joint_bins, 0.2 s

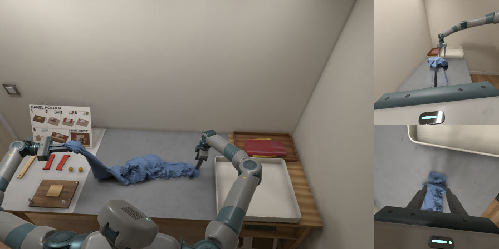R joints 86 31 -101 68 -79 68 -57, 742 -205 109, 2 21 -98, -100 -1 -2, 61. L joints 53 72 -49 73 -23 78 -86, 618 447 353, 27 -95 -17, -96 -28 0, 3. Torso joints 761. Base. Camera -176 -174 1349, 71 3 -70, 6 -100 2

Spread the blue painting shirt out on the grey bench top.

118 120 125 113 124 125 122 122 128 128 128 128 128 128 128 3 128 128 128 128
